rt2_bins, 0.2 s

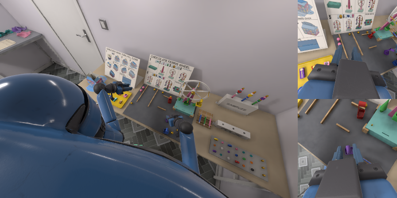R 439 15 104, 48 43 -76, 66 -75 0, 34. L 483 393 217, 76 -38 -53, -45 -89 0, 33. Base. Camera 93 31 823, 49 24 -84, 44 -90 0

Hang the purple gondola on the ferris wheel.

0 129 128 117 128 128 125 163 128 128 128 128 128 128 167 128 128 128
